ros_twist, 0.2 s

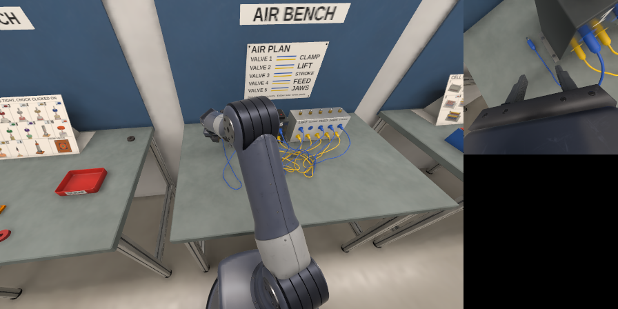R 682 130 86, 48 -14 -86, -28 -96 1, 60. Base. Camera 21 145 657, 69 -8 -72, -11 -99 0

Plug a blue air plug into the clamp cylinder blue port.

twist: {linear: {x: 0.236, y: 0.001, z: -0.051}, angular: {x: 0.03, y: 0.00, z: -0.15}}
gripper: {position: 0.060}
cmd_vel: {linear: {x: 0.000, y: 0.000}, angular: {z: 0.00}}
